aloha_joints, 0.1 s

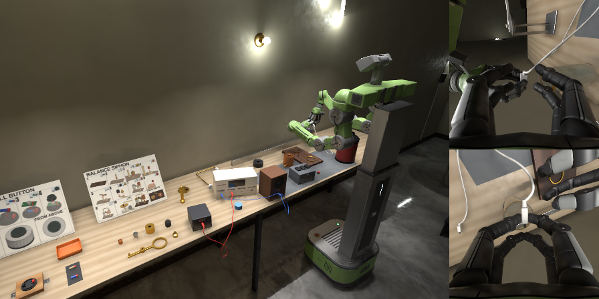R joints -1 9 62 53 123 163 41, 572 -123 214, 7 25 -96, 25 93 26, 3, tips 18 -8 146, 18 11 147, -18 5 145, -18 -5 145. L joints -3 -16 66 50 106 -102 -52, 518 -66 220, 9 -97 -24, 7 25 -97, 34, tips 19 25 147, 18 -25 147, -18 -25 146, -18 25 147. Torso joints 739. Base. Camera -931 1633 1085, 77 -45 -45, -51 -86 -1
[-0.051, -0.279, 1.158, 0.868, 1.854, -1.776, -0.904, 0.27, 0.019, 0.025, 0.147, 0.018, -0.025, 0.147, -0.018, -0.025, 0.146, -0.018, 0.025, 0.147, -0.022, 0.161, 1.079, 0.918, 2.143, 2.852, 0.721, 0.03, 0.018, -0.008, 0.146, 0.018, 0.011, 0.147, -0.018, 0.005, 0.145, -0.018, -0.005, 0.145, 0.739, 0.000, 0.000, 0.000]

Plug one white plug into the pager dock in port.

[-0.068, -0.270, 1.149, 0.865, 1.841, -1.753, -0.913, 0.28, 0.019, 0.026, 0.147, 0.018, -0.025, 0.146, -0.018, -0.026, 0.146, -0.018, 0.025, 0.146, -0.022, 0.162, 1.078, 0.917, 2.144, 2.852, 0.721, 0.00, 0.018, 0.014, 0.134, 0.018, -0.023, 0.126, -0.018, -0.025, 0.126, -0.018, 0.024, 0.126, 0.739, 0.000, 0.000, 0.000]
